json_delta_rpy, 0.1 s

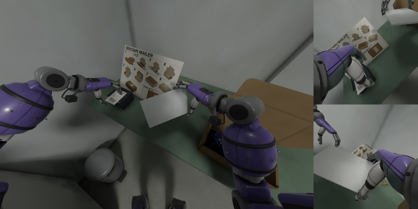R 441 -108 1025, 31 39 -87, 81 37 45, 96, tips 15 -19 119, 20 110 122, 5 110 123, -12 109 120. L 486 218 996, 12 -12 -99, -70 70 -16, 73, tips 15 -3 124, 21 -91 125, 4 -91 125, -12 -91 122. Base. Head 0 51. Camera 135 0 1371, 63 0 -77, 0 -100 0

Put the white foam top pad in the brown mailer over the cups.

{"base": {"forward": -8.3, "left": -7.5, "turn_left": -3.5}}
